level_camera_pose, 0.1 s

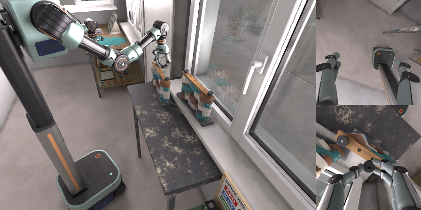R 31 544 1084, 7 100 2, -82 5 57, 19, tips 0 -18 145, 12 17 146, -12 18 147. L -479 608 1378, 0 100 0, 65 0 -76, 126, tips 0 75 145, 12 -74 147, -12 -74 147. Base. Camera 782, 0 62 78, 100 0 0
R508636521507600502418505557019t500500500i500500500m500500500 L380652595500600500565500424126t500500500i500500500m500500500 B500500500

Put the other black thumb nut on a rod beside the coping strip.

R505635528506600502409504542004t500512496i500490497m500490497
